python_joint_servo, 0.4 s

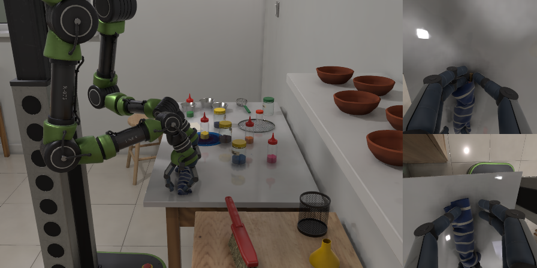R joints -32 -18 118 -13 -74 -152, 332 -79 23, -19 -2 -98, -98 -8 19, 31, tips 0 -25 145, 12 23 147, -12 23 147. L joints -34 -23 120 -26 -66 -137, 342 99 19, 0 1 -100, 100 8 0, 9, tips 0 14 145, 12 -13 147, -12 -12 147. Torso joints 618. Base. Camera 507 -1347 728, -7 93 -37, 100 7 -1
right.servo_j([-0.555, -0.310, 2.062, -0.230, -1.299, -2.661])
right.gripper.move(0.031)
right.move_thumb(0.000, -0.025, 0.145)
right.move_index(0.012, 0.023, 0.147)
right.move_middle(-0.012, 0.023, 0.147)
left.servo_j([-0.593, -0.405, 2.093, -0.457, -1.151, -2.399])
left.gripper.move(0.009)
left.move_thumb(0.000, 0.014, 0.145)
left.move_index(0.012, -0.013, 0.147)
left.move_middle(-0.012, -0.012, 0.147)
torso.move(0.618)
base.move(0.000, 0.000, 0.000)

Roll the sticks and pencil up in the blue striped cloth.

right.servo_j([-0.553, -0.309, 2.056, -0.227, -1.298, -2.663])
right.gripper.move(0.035)
right.move_thumb(0.000, -0.028, 0.146)
right.move_middle(-0.012, 0.024, 0.147)
left.gripper.move(0.010)
left.move_thumb(0.000, 0.014, 0.146)
left.move_index(0.012, -0.012, 0.147)
left.move_middle(-0.012, -0.013, 0.146)
